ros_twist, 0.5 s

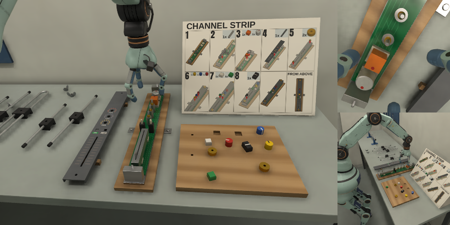R 541 100 67, -1 -1 -100, -27 96 -1, 89, tips 0 -53 147, 45 26 147, -45 26 147. Base. Camera -8 -226 404, 76 34 -56, 38 -92 -5

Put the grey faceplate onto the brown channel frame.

twist: {linear: {x: -0.153, y: 0.102, z: -0.010}, angular: {x: 0.02, y: -0.01, z: 0.02}}
gripper: {position: 0.090}
thumb: {thumb_x: 0.000, thumb_y: 0.000, thumb_z: 0.000}
index: {index_x: 0.000, index_y: 0.000, index_z: 0.000}
middle: {middle_x: 0.000, middle_y: 0.000, middle_z: 0.000}
cmd_vel: {linear: {x: 0.000, y: 0.000}, angular: {z: 0.000}}
